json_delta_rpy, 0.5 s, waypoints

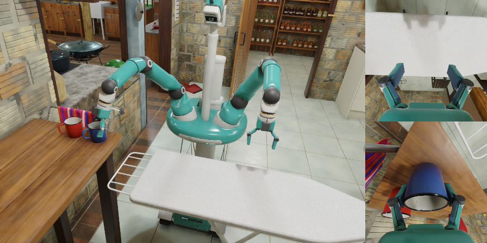R 613 -444 1026, 24 -25 -94, 70 71 0, 78. L 546 322 1059, 18 -1 -98, 0 100 0, 96. Camera 1598 198 1737, -85 -19 -50, -24 97 5

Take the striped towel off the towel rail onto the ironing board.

{"right": {"position": {"x": 0.1, "y": 0.5, "z": -0.4}, "grip": 1.00}, "left": {"position": {"x": 0.0, "y": 0.1, "z": -0.1}}}
